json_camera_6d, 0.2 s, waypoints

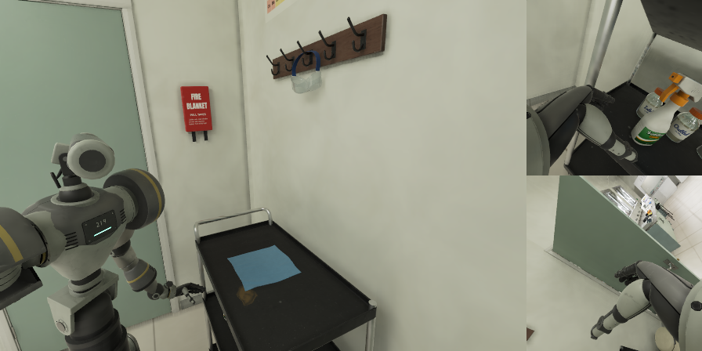R -460 -85 283, 86 -24 45, 51 31 -80, 81, tips 13 -10 103, 18 89 104, 3 89 105, -11 90 102, -24 88 86. L -319 590 1241, 87 47 -12, -25 23 -94, 81, tips 13 9 104, 18 -88 105, 3 -88 105, -11 -89 102, -24 -87 86. Camera 1500, -5 -97 -26
{"right": {"position": [-0.460, -0.085, 0.283], "rotation": [-0.055, -0.920, -0.387, 0.513, 0.307, -0.802], "gripper": 0.081, "thumb": [0.013, -0.010, 0.103], "index": [0.018, 0.089, 0.104], "middle": [0.003, 0.089, 0.105], "ring": [-0.011, 0.090, 0.102], "little": [-0.024, 0.088, 0.086]}, "left": {"position": [-0.319, 0.590, 1.241], "rotation": [0.416, -0.851, -0.322, -0.250, 0.234, -0.940], "gripper": 0.081, "thumb": [0.013, 0.009, 0.104], "index": [0.018, -0.088, 0.105], "middle": [0.003, -0.088, 0.105], "ring": [-0.011, -0.089, 0.102], "little": [-0.024, -0.087, 0.086]}}

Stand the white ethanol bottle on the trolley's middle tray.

{"done": true}
